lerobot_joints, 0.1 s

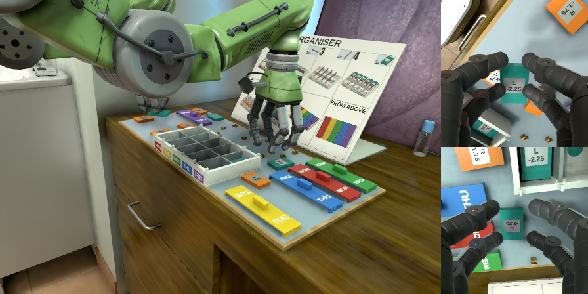R joints -8 5 42 61 127 139 50, 536 -130 70, -1 0 -100, 9 100 0, 27, tips 19 -21 146, 18 22 146, -18 21 146, -18 -21 146. L joints -1 -22 57 78 62 -154 -75, 431 202 82, -3 5 -100, 76 65 1, 12, tips 18 14 147, 18 -14 147, -18 -17 148, -18 17 148. Torso joints 694. Base. Camera 81 -541 309, 57 73 -39, 80 -60 4
{"right_j1.pos": -8.2, "right_j2.pos": 4.6, "right_j3.pos": 41.9, "right_j4.pos": 61.2, "right_j5.pos": 127.0, "right_j6.pos": 139.0, "right_j7.pos": 50.5, "right_grip.pos": 21, "right_thumb_x.pos": 18.6, "right_thumb_y.pos": -21.1, "right_thumb_z.pos": 146.3, "right_index_x.pos": 18.4, "right_index_y.pos": 21.5, "right_index_z.pos": 146.1, "right_middle_x.pos": -18.4, "right_middle_y.pos": 20.5, "right_middle_z.pos": 146.4, "right_ring_x.pos": -18.4, "right_ring_y.pos": -20.5, "right_ring_z.pos": 146.3, "left_j1.pos": -1.4, "left_j2.pos": -22.0, "left_j3.pos": 56.8, "left_j4.pos": 78.3, "left_j5.pos": 61.7, "left_j6.pos": -153.6, "left_j7.pos": -74.7, "left_grip.pos": 10, "left_thumb_x.pos": 18.2, "left_thumb_y.pos": 14.1, "left_thumb_z.pos": 146.8, "left_index_x.pos": 18.4, "left_index_y.pos": -14.1, "left_index_z.pos": 146.5, "left_middle_x.pos": -18.4, "left_middle_y.pos": -16.8, "left_middle_z.pos": 147.6, "left_ring_x.pos": -18.4, "left_ring_y.pos": 17.0, "left_ring_z.pos": 147.7, "t1.pos": 694.2, "forward.pos": 0.0, "left.pos": 0.0, "turn_left.pos": 0.0}

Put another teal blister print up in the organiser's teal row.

{"right_j1.pos": -7.7, "right_j2.pos": 6.8, "right_j3.pos": 39.7, "right_j4.pos": 60.6, "right_j5.pos": 128.5, "right_j6.pos": 136.5, "right_j7.pos": 52.1, "right_grip.pos": 20, "right_thumb_x.pos": 18.6, "right_thumb_y.pos": -20.1, "right_thumb_z.pos": 146.3, "right_index_x.pos": 18.4, "right_index_y.pos": 19.5, "right_index_z.pos": 146.1, "right_middle_x.pos": -18.4, "right_middle_y.pos": 17.5, "right_middle_z.pos": 146.4, "right_ring_x.pos": -18.4, "right_ring_y.pos": -18.5, "right_ring_z.pos": 146.3, "left_j1.pos": -11.0, "left_j2.pos": -21.6, "left_j3.pos": 65.1, "left_j4.pos": 67.1, "left_j5.pos": 60.1, "left_j6.pos": -149.5, "left_j7.pos": -48.3, "left_grip.pos": 10, "left_thumb_x.pos": 18.3, "left_thumb_y.pos": 14.3, "left_thumb_z.pos": 146.8, "left_index_x.pos": 18.4, "left_index_y.pos": -14.5, "left_index_z.pos": 146.7, "left_middle_x.pos": -18.4, "left_middle_y.pos": -3.7, "left_middle_z.pos": 142.6, "left_ring_x.pos": -18.4, "left_ring_y.pos": 4.0, "left_ring_z.pos": 142.6, "t1.pos": 694.3, "forward.pos": 0.0, "left.pos": 0.1, "turn_left.pos": 0.0}
